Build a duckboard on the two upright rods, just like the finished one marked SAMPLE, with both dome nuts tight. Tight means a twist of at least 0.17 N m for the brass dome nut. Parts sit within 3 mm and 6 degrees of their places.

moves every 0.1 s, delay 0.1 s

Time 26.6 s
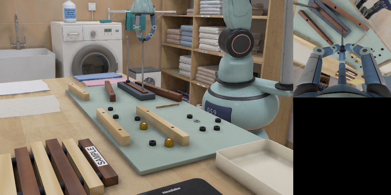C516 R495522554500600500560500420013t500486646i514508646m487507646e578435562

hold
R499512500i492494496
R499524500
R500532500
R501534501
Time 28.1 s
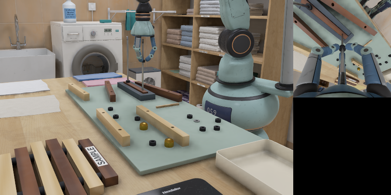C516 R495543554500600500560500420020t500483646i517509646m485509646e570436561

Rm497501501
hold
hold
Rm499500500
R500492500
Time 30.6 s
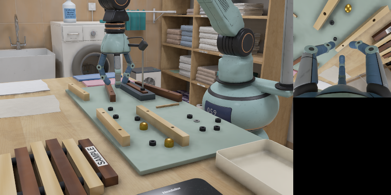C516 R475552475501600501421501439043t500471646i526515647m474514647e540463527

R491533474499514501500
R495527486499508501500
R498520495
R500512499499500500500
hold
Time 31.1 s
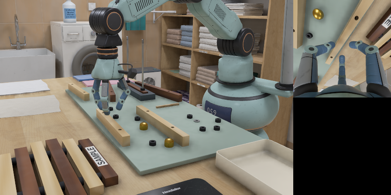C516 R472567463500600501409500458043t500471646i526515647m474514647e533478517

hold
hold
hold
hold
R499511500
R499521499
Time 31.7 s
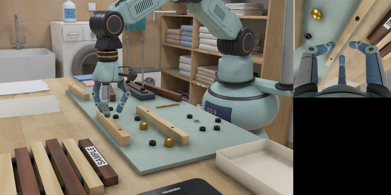C516 R472569462500600500410500457043t500471646i526515647m474514647e533478517

R499523500
R500520500
R500514501
R501509500
R500504500
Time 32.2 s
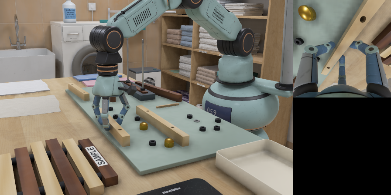C516 R471579463500600500410500457043t500471646i526515647m474514647e531482516

hold
hold
Rt500505500i495497500m505497500
Rt500503500i496498499m504498499
Rt500513495i482490492m518490492
Rt500504500i496498500m504498500
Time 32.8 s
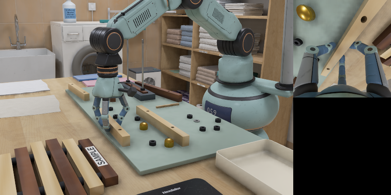C516 R471580462500600500410500457036t500474646i523513646m477513646e531483515

Rt500497501i499499502m497502502
Ri502499503
Rt500512495i487491493m513491493
Rt500527487i471483479m531481479
Rt500533480i466479469m537478469
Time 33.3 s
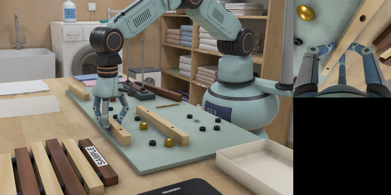C516 R471580462500600500409500457026t500475646i515510646m482511645e531483515

Rt500532481i475481476m526480476
Rt500533480i477481477
Rt500532482i477481478
Rm524480478
hold
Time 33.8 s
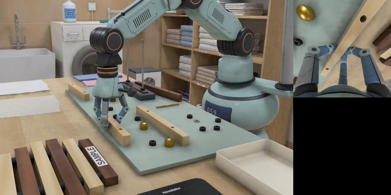C516 R471580462500600500410500457013t500477645i505509641m494509641e531483515

Rt500530483i478481479m523480478
R500498500t500529484i479481480m522481480
R500489500t500528484i480482481m521482481
R500478502t500528485i481482482m520482482
R502469512t500527486i481483483
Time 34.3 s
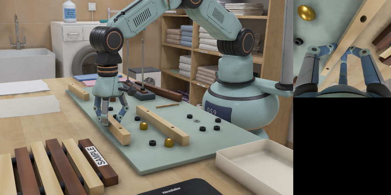C516 R471578462500600500410500457013t500478645i505509641m494509641e531482516

R503464523m519483483
R505463535i482483483
R506465542t500526486i482483484m519483484
R506466546501500499500i483484484m518483484
R506467547501500498500t500525487i483484485m518484485
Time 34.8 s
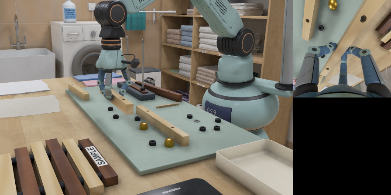C516 R473560477500600500410500457013t500477646i505509641m494509641e537465526

R506468548m517484485
R506469549501499498500i484484485
R507471550
R507473550i484484486
R507473550502500499500
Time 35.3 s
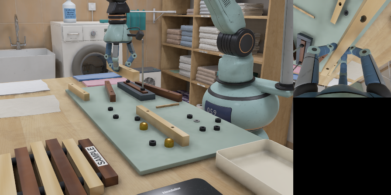C516 R477543503502600500410502457013t500477646i505509641m494509641e547450542

R506474550502500498500
R506473551m517484486
R506474552501499498500t500524488
R507475553
R507475554
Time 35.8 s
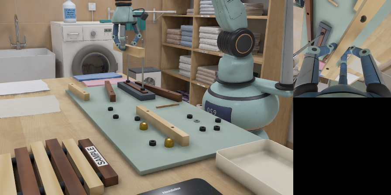C516 R480528530504600501410504456013t500477646i505509641m494509642e558442554

R507475555502500499500i485485487m516485486
R507476555m515485487
R507479553501499499500t500523488
R506483550t500523489i486485488
R503492539501500499500
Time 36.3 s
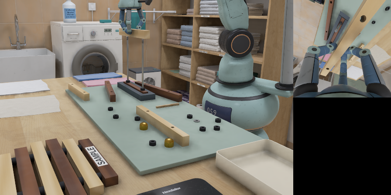C516 R484516560505600502411505455013t500477646i505509641m494509642e566437562

R501502525
R500508512i486486488m514486488
R500510503t500523489
R500507500t500522489i487486489
R499502500501500500500
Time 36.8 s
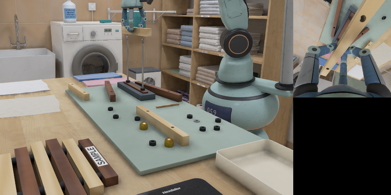C516 R485516572506600502411506455014t500477646i505509641m494509642e567437564

Rm513486489
hold
hold
R500500499499500501500
R500502499499500502500
R500506499
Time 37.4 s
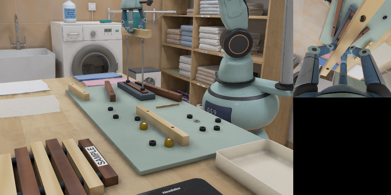C516 R485517572505600503411506455014t500477646i505509641m494509642e567437564

R500509499
R499508499
R499506500
R500503500
hold
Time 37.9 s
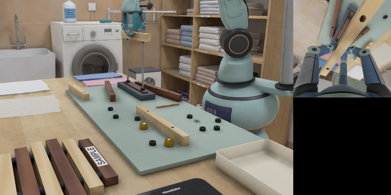C516 R485521571504600502411505455014t500477646i505509641m494509642e566437564

hold
R500508500
R500518500
R500527500
R500532501
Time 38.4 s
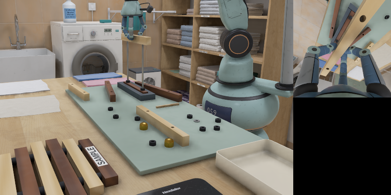C516 R485525571504600502411505455014t500477646i505509641m494509642e565438564

R500534501
R499534501
R499534500
R500534500
R500534499
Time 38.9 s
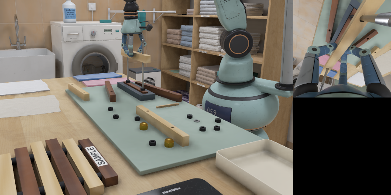C516 R484543572505600502411505455014t500477646i505509641m494509642e558440564

R500533499
R500534499
R500533499
R501528499
R501521500
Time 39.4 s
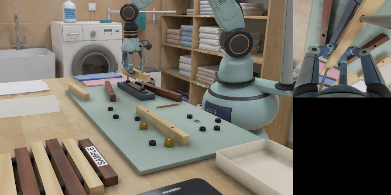C516 R485562571505600502411505455014t500477646i505509641m494509642e549445564

R501514500
R500509500t500521490i487488490m514488490
R500505500t500515493i494493494m507492494
Rt500503498i508501502m493501502
Rt500495501i518507505m482507505
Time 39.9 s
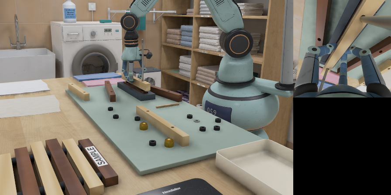C516 R485570571504600502411505455014t500477646i505509641m494509642e544447564

Rt500493501i519507505m480508505
Rt500493501i518504504m482506504
Rt500497500i507501501m492501501
Ri502499500m498498500
Rt500501500i499499500
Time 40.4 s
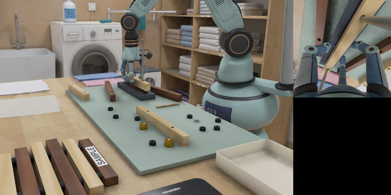C516 R485570571504600502411505455046t500470647i527515647m473517647e544447564

hold
Rm501500500
Rm501500500
hold
R500497500
R500483500
R500466500
R501450501
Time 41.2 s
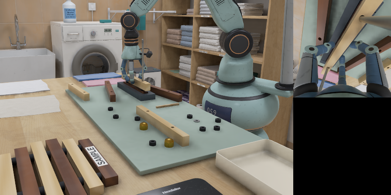C516 R485567571504600502411505455043t500471647i526515647m474515647e546446564

R502441502
R500436502
R499435502
R499439501
R499446498t500505500i495498500m504497500
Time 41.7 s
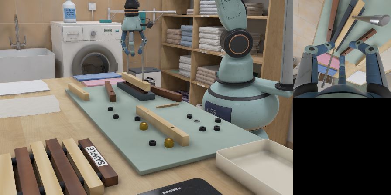C516 R485535572504600502411504455043t500471647i526515647m474515647e562439564

R496468486
R491492471500499500500t500505500i495498500m504497500
R486512456t500508497i490494496m510494496
R483522446499499501500t500501500i499499500m502500500
R484528443
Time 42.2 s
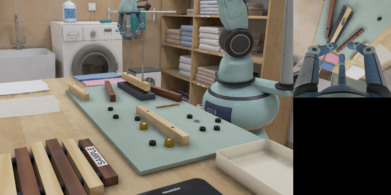C516 R481523560504600503411504454029t500478646i519511646m480511646e563438562

R485531443499499501500
R485535444498499501500
R485537448498499502500m499500500
R485541451498498502500
R485544453
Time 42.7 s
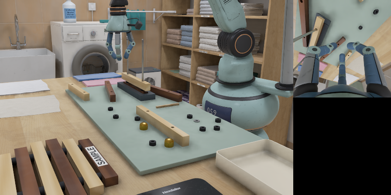C516 R473540530502600502412503453030t500477647i520512647m480512647e550446552

R487548459499499501500
R489549467
R494542479
R497535490498499501500
R498524497
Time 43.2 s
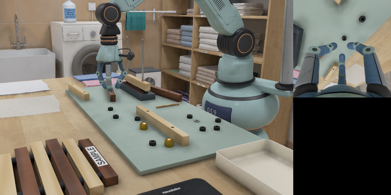C516 R467564511501600501413502451031t500477647i520512647m480512646e536459541

R499516500499500501500
R500508500
hold
hold
hold
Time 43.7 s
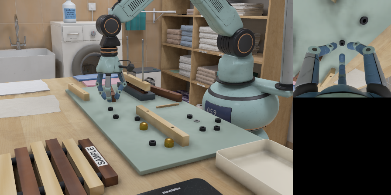C516 R467571510500600500413500451031t500477647i520512647m480512646e533461540

hold
R500509500
R500518500
R499521500
R499518501
R500513501
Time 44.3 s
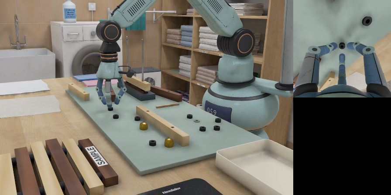C516 R467577510500600500413500451031t500477647i520512647m480512646e531464539

R500508500
R500503500
hold
Rt500505500i496498500m504498500
hold
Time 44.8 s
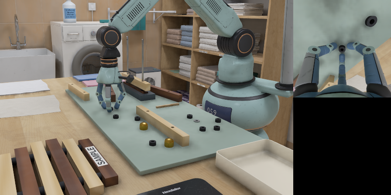C516 R466581510500600500413500451030t500477647i520511647m480511646e530466538

Rt500505500i496498500m504498500
Rt500505500i496498500m504498500
Rt500505500i496498500m504498500
Rt500505500i496497500m504498500
Rt500505500i496497500m504498500
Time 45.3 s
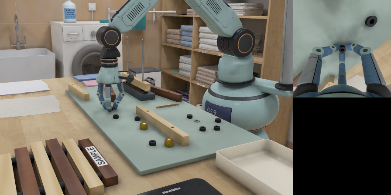C516 R466581510500600500413500451017t500485647i515509647m485508647e530466538

R500495500t500502499i497498499m502499499
R500484501t500505497i493496496m506496496
R500469502t500507496i490495494m509494494
R501455504i491495495
R504447509m508496496
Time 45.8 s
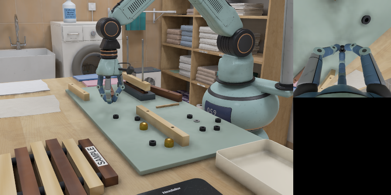C516 R466571510500600500413500451014t500486646i513508646m487507646e532462540

R508443515i492495496
R514442520
R518443525
R522446530
R523450535501500499500
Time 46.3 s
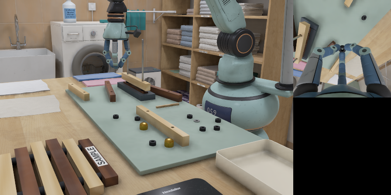C516 R473540521499600499413499451014t500486646i513508646m487507646e548448548

R525455540
R529459544
R531465546
R530473544
R526483538
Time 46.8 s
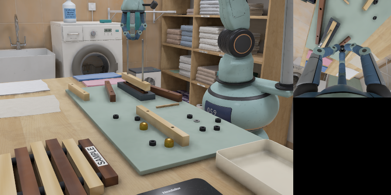C516 R488518543499600499413499451014t500486646i513507646m487507646e569437559

R520495529
R513504519
R506510508
R501510501
hold
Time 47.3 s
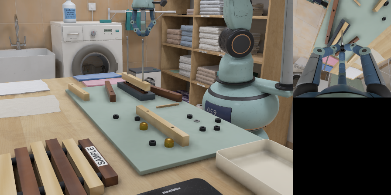C516 R496518554500600500413500451014t500486646i513507646m487507646e580434562

R500501500
hold
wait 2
R500502500
R499503500m507496497
R499506500
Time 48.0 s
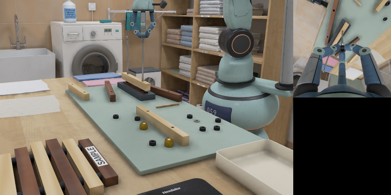C516 R496519554500600500413500451014t500486646i513507646m487507646e579434562

R499508500
R500507500
R501505500
R501503500
hold
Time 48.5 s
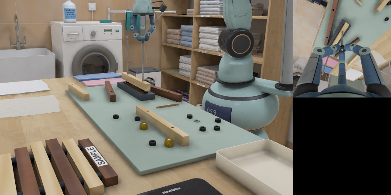C516 R496522554500600500413500451014t500486646i513508646m487508646e578435562

hold
R500513500
R500526500
R500533500
R500533500
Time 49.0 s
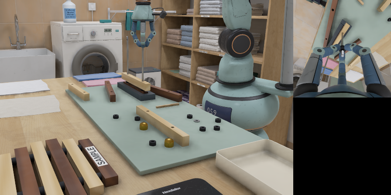C516 R496530554500600500413500451014t500486646i513508646m487508646e576435562

R500528500
R499521500
R499514500
R500509500t500505498i494497497m505497498
Rt500502499i498499499m502499499
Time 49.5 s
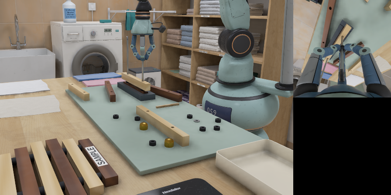C516 R495542554500600500413500451014t500486646i513508646m487508646e571436561

Rt500499500i501500500m499501500
R500500500t500497500i503501500m497502500
Rt500495500i504502500m496502500
Rt500491500i506504500m494504500
Rt500494500m496502500
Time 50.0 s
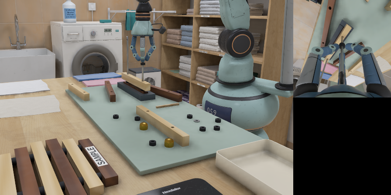C516 R495543554500600500413500451022t500482647i517509647m483510646e570436561

Ri503502500
hold
hold
R501485500
R501469500
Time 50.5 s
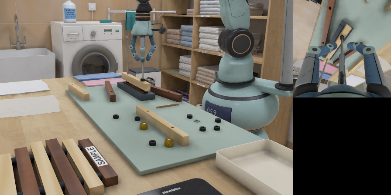C516 R495542554500600500413500451031t500477647i521512647m480511646e570436561

R501455500m500501500
R501450499
R498457494
R494471486
R488491470
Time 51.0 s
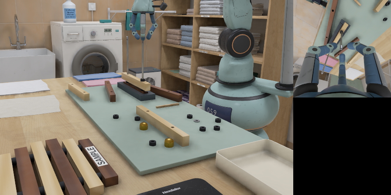C516 R495519553500600500413500451031t500477647i521512647m480512646e579434562

R483508454
R481519446
R481524445
R483528445
R484532447
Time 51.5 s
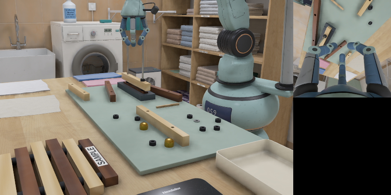C516 R486526527501600501413501451031t500477647i521512647m480512646e566438556

R484537450
R483541452
R483544453
R485546456
R487547462
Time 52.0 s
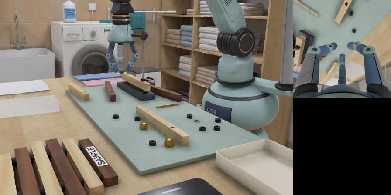C516 R478547501501600501413501451031t500477647i521512647m480512646e548449542

R489548469
R493541481
R497534490
R499523497
R500514500
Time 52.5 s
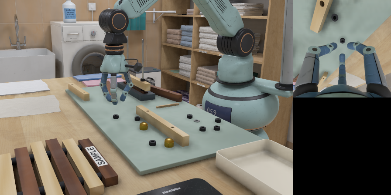C516 R474568489501600501413501451031t500477647i521512647m480512646e537463531

R500506501
hold
hold
hold
hold
R499511500
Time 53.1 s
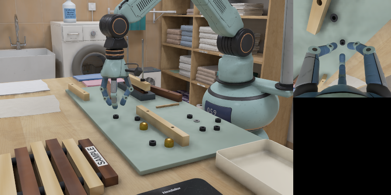C516 R474571489500600500413500451031t500477647i521512647m480512646e536464530

R499521500
R499523500
R499519499
R500513499
R501508499
